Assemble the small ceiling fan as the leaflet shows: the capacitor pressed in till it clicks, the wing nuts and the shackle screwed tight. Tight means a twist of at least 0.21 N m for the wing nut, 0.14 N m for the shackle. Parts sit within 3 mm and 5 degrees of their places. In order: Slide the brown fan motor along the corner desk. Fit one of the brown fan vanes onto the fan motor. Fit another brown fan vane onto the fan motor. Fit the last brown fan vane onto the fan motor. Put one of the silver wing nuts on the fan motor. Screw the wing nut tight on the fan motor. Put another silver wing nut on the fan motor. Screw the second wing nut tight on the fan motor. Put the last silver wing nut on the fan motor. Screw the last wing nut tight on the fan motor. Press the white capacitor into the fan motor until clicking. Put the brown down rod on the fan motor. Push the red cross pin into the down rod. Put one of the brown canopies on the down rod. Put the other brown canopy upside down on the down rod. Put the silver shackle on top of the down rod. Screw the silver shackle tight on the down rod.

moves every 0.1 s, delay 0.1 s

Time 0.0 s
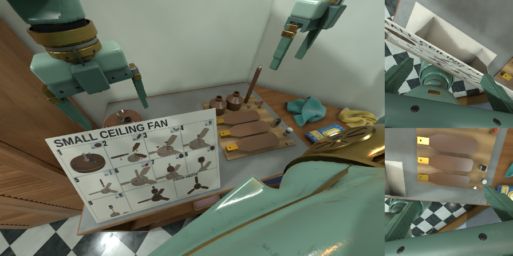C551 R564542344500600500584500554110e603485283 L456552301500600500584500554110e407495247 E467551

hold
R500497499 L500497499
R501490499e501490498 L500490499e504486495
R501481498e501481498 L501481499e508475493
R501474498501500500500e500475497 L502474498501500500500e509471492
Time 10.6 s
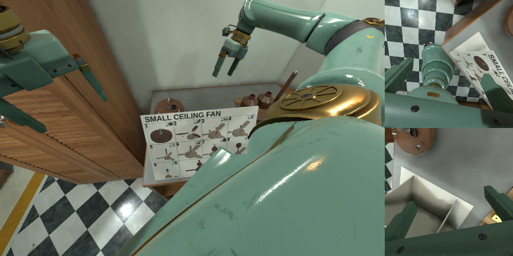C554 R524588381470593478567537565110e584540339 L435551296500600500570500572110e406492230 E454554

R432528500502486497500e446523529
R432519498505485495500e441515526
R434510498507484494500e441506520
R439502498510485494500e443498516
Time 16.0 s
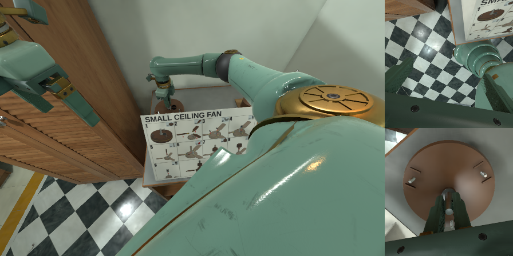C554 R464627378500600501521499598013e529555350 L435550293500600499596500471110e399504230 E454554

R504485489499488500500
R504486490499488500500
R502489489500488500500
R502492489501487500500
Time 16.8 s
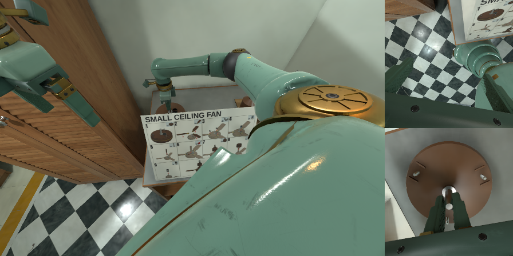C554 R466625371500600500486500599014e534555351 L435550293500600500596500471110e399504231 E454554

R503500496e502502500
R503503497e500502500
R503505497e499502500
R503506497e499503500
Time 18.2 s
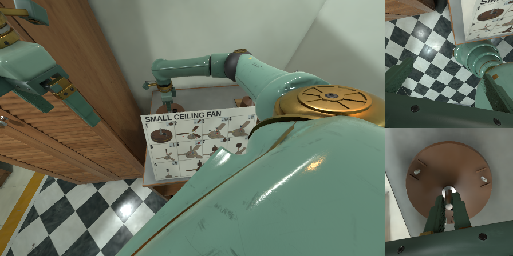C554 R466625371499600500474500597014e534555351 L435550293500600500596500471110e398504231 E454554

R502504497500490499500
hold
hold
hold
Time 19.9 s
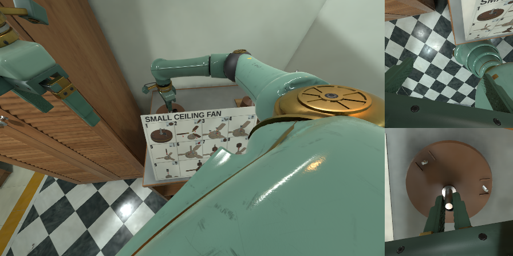C554 R466625370501600500449501586014e534555351 L435550293500600500596500471110e399504231 E454554

hold
R500492499
hold
R500493499
hold
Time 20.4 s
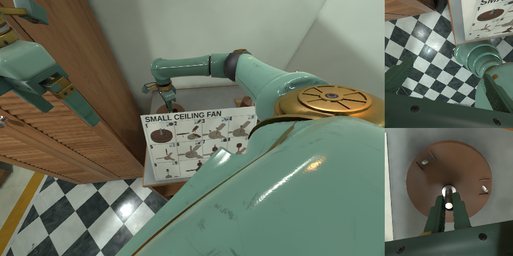C554 R466625370501600500449501586014e534555351 L435550293500600499596500471110e399504231 E454554

R501492499
hold
hold
hold
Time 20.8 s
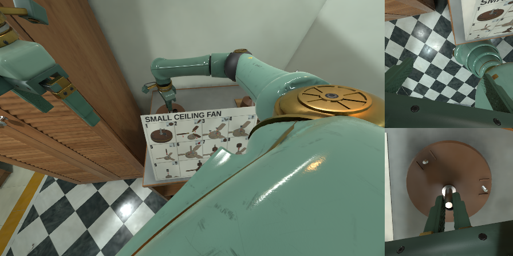C554 R466624370501600500449501586014e535555351 L435550293500600500596500471110e399504231 E454554

R500494498
R500500498500500500528
hold
hold
hold
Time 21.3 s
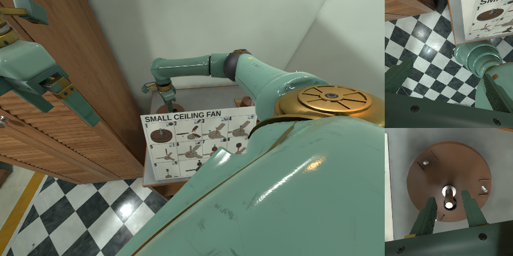C554 R466624370500600500449500586042e534555351 L435550293500600500596500471110e398504231 E454554

R503507501500502500500
R507515502500506499500
R509518502500508499500
R508517501500507500500
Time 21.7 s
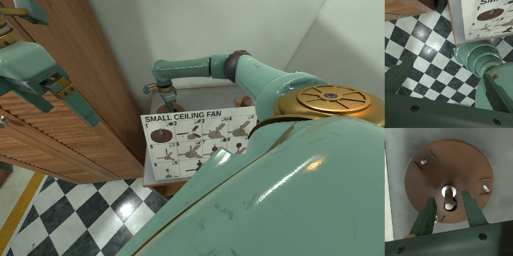C554 R468628371501600500454501589042e535557351 L435550293500600500596500471110e398504231 E454554

R506515501500505500500
R503513500
R500508500
hold
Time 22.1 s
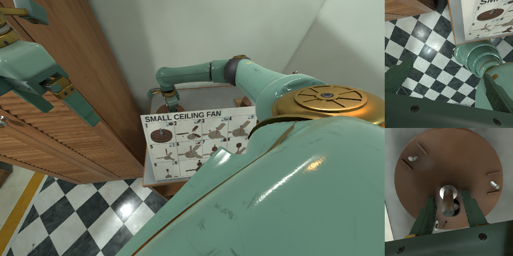C554 R469634371501600500459501591041e535559350 L435550293500600500596500471110e398504231 E454554

hold
hold
R501502500500501500495
R501500501
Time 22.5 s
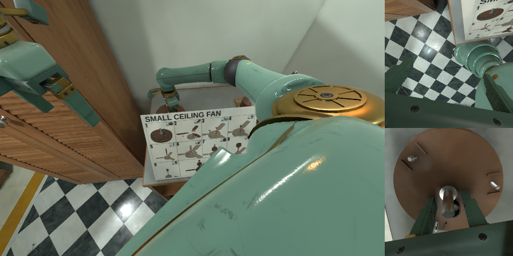C554 R469634371501600500459500591041e535559350 L435550293500600500596500471110e398504231 E454554

hold
hold
hold
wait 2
R500498501500500500503
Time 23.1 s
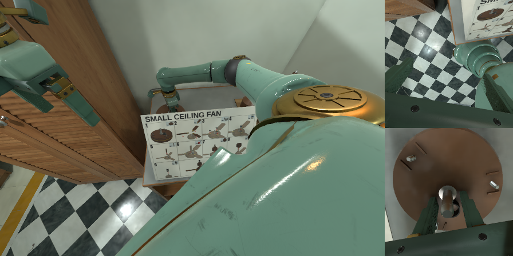C554 R470634372501600500460500592036e535559350 L435550293500600500596500471110e399504231 E454554

R499497502500500500464
hold
hold
hold
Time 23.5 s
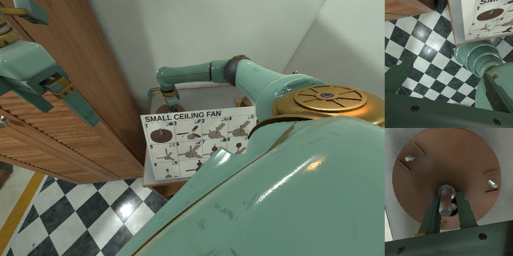C554 R469634372501600500460501592024e535559350 L435550293500600500596500471110e398504231 E454554

R500499500500499500500
R499499500500497500500
R499499500500494500500
R499499500500491500500
R500499500500489500500
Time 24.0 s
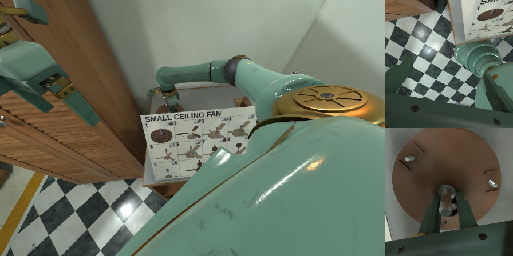C554 R469634372501600500456501590024e535559350 L435550293500600500596500471110e398504231 E454554

R500499501500489500500
R500499500500490500500
R500499500
R500499500500497500500
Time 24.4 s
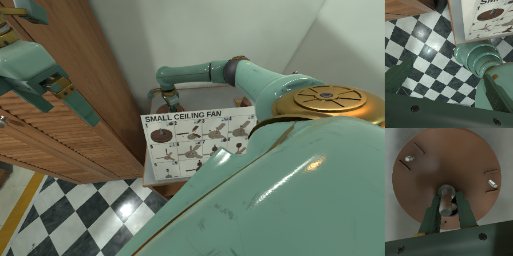C554 R469633373501600500444500583024e535559350 L435550293500600500596500471110e399504231 E454554

hold
hold
R500499499500499500520
hold
hold
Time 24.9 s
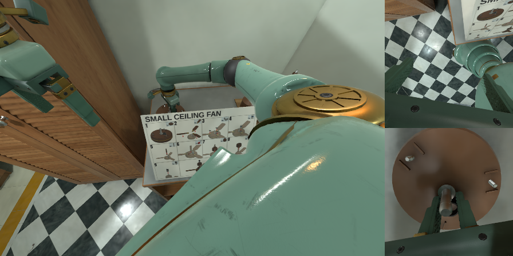C554 R469633373501600500443500582043e535559350 L435550293500600500596500471110e398504231 E454554

R501499500
R501498500
R501487500
R501475500
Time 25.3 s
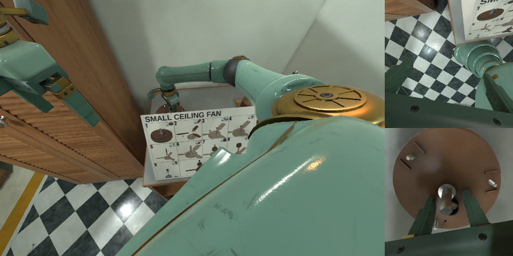C554 R469631373501600500442500582044e535558350 L435550293500600500596500471110e399504231 E454554

R501466499
R501463499500500500505
R505472499
R512484499499501500497
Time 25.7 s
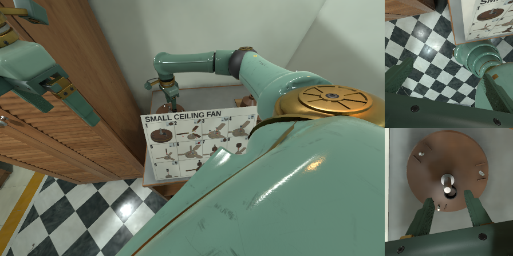C554 R470618373501600501443500582049e539552352 L435550293500600500596500471110e399504231 E454554

R529492498499504500500
R545495497500506500500
R555499497500506500500
R558501497499506500500
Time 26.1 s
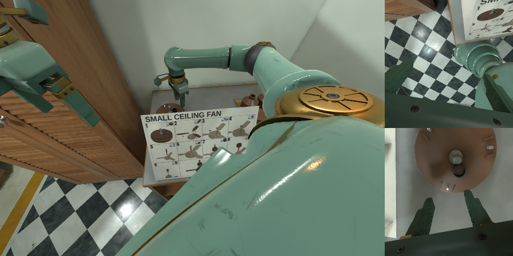C554 R487616372500600501448500586049e555549351 L435550293500600500596500471110e398504231 E454554

R557500498499507499500
R556499498499507499500
R557500498499507500500
R558502498500507500500
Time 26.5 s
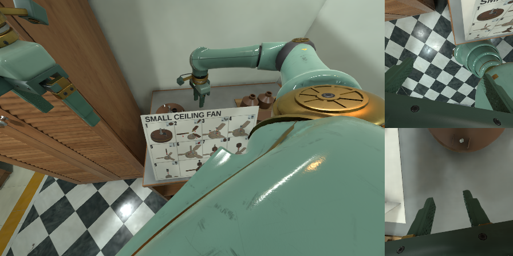C554 R511616371500600500458500591046e576544344 L435550293500600500596500471110e399504231 E454554

R558502498500507500500
R558501498499507499500
R558501498499506499500
R558502498500506500500
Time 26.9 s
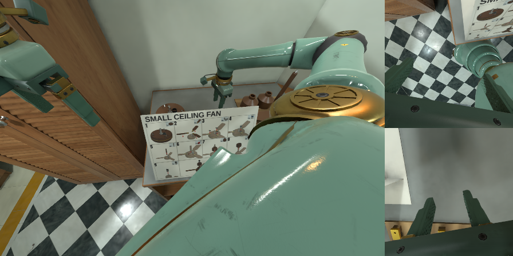C554 R536617371501600499467501594046e592536333 L435550293500600500596500471110e398504231 E454554

R558500499500507500500e528485471
R558498499500507500500e524487471
R556498498500507500500
R555498495500507500500
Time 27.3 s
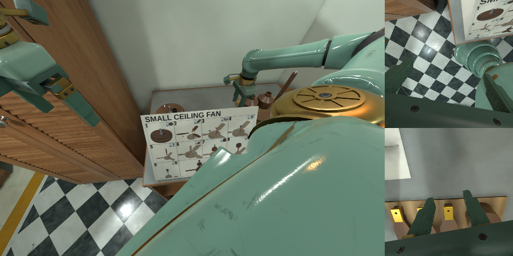C554 R560616370500600500476500597046e602530321 L435550293500600500596500471110e398504231 E454554

R548497486500507500500
R542498476500507500500
R533503468500506499500e514489469
R525509465500505499500e512493471
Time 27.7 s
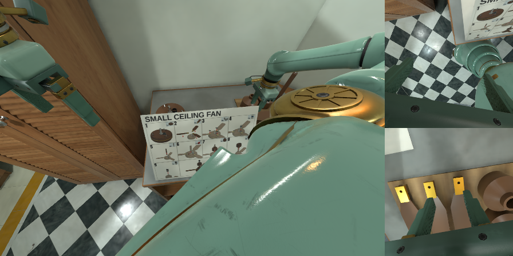C554 R578616361500600500486500599046e609524308 L435550293500600500596500471110e398504231 E454554

R517519471500504500500
R512526481
R506528491499501500500
R502524497
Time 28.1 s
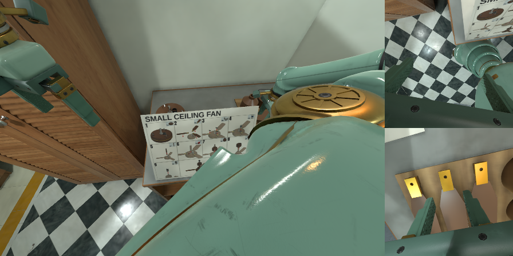C554 R584626353500600500490500600046e611524305 L435550293500600500596500471110e398504231 E454554

R500514499
hold
hold
hold
